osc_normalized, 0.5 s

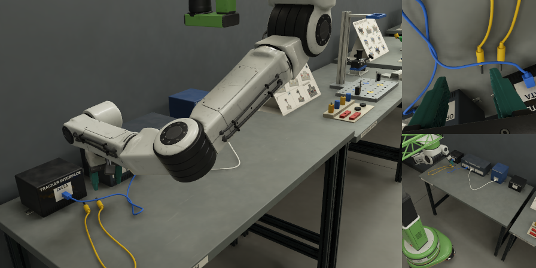R 785 238 92, 32 -12 -94, 35 94 0, 55. Base. Camera -76 805 629, 61 -70 -38, -76 -64 -5

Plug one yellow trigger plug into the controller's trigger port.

[-0.001, 0.136, -0.007, 0.000, 0.001, -0.039, -0.17, 0.000, 0.000, 0.000]
